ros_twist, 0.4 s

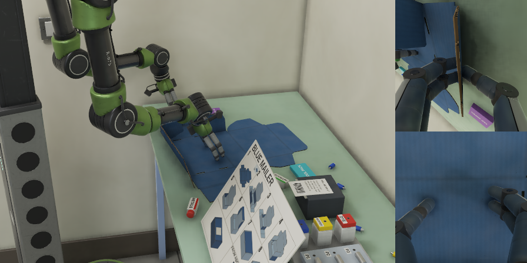R 507 -33 22, 39 -5 -92, -2 -100 4, 77, tips 0 -48 145, 12 46 147, -12 47 146. L 485 223 44, 11 -61 -79, 21 79 -58, 0, tips 0 7 142, 12 -9 145, -12 -6 144. Base. Camera -297 -1551 1043, 39 79 -48, 90 -44 0

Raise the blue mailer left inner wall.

right_twist: {linear: {x: 0.000, y: 0.000, z: 0.000}, angular: {x: 0.00, y: 0.00, z: 0.00}}
right_gripper: {position: 0.079}
right_thumb: {thumb_x: 0.000, thumb_y: 0.000, thumb_z: 0.000}
right_index: {index_x: 0.000, index_y: 0.000, index_z: 0.000}
right_middle: {middle_x: 0.000, middle_y: -0.002, middle_z: 0.003}
left_twist: {linear: {x: 0.000, y: -0.005, z: 0.014}, angular: {x: 0.18, y: 0.00, z: 0.05}}
left_gripper: {position: 0.000}
left_thumb: {thumb_x: 0.000, thumb_y: 0.000, thumb_z: 0.000}
left_index: {index_x: 0.000, index_y: 0.000, index_z: 0.000}
left_middle: {middle_x: 0.000, middle_y: 0.000, middle_z: 0.000}
cmd_vel: {linear: {x: 0.000, y: 0.000}, angular: {z: 0.000}}
